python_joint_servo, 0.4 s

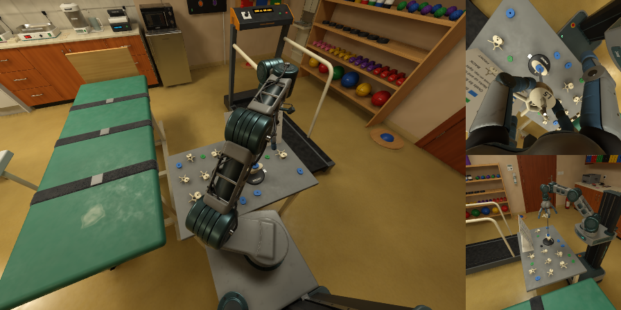R joints -57 110 36 54 -52 95 -91, 438 -178 367, -9 0 -100, 0 100 0, 46, tips 0 -32 157, 97 0 156, 0 33 157, -97 0 156. Torso joints 589. Base. Head -22 52. Camera 10 135 855, 58 -23 -78, -37 -93 0
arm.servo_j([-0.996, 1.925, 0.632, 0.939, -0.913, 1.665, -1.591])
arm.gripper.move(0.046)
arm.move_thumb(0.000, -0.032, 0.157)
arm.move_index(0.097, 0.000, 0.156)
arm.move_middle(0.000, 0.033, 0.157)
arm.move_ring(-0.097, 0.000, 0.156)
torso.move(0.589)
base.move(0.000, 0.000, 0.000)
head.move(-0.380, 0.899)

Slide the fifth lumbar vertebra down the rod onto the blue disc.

arm.servo_j([-1.103, 2.025, 0.747, 0.832, -0.979, 1.660, -1.518])
arm.gripper.move(0.031)
arm.move_thumb(0.000, -0.021, 0.153)
arm.move_index(0.098, 0.000, 0.156)
arm.move_middle(0.000, 0.014, 0.150)
